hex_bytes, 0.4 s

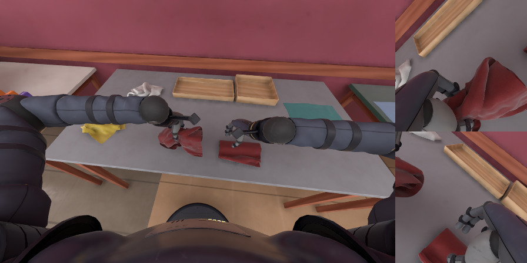R 141 466 294, -17 99 -3, -20 0 98, 41, tips 15 19 125, 24 75 125, 7 75 125, -10 40 66, -21 39 60. L -82 453 309, -3 99 -16, -19 -16 -97, 18, tips 14 -24 125, 24 -57 126, 7 -59 126, -10 -42 56, -22 -42 51. Base. Head 0 54. Camera 584, 0 81 58, 100 0 0

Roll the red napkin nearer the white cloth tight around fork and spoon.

8008008008008008009198008008008008008008008008008008008008008008008048117F47EF80F805F5D800800800800800800800800800800800800800800800800800800800800
